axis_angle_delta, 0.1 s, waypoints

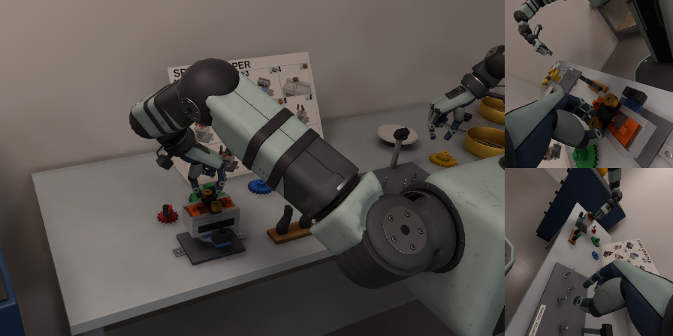R 431 -281 1018, 0 -1 -100, 42 91 -1, 10, tips 12 23 104, 12 56 105, 5 37 62, -8 34 55. L 520 261 941, 1 -1 -100, 18 98 -1, 17, tips 13 -23 104, 21 -54 105, 4 -51 105, -9 -36 47. Base. Camera -292 611 1520, 75 -42 -51, -45 -89 6

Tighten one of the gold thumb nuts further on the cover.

right position: 0.0 0.0 0.0; gripper: 1.1; thumb: 0.0 0.0 0.0; index: 0.0 0.1 0.0; middle: 0.0 0.0 0.0; ring: 0.0 0.0 0.0
left position: -0.1 0.0 0.0; rotation: 0.00 0.00 1.00 10.1; gripper: 1.8; thumb: 0.1 0.1 -0.1; index: 0.0 -0.2 0.0; middle: 0.0 -0.1 -0.1; ring: 0.0 0.0 0.1
base: 0.0 0.0 0.0
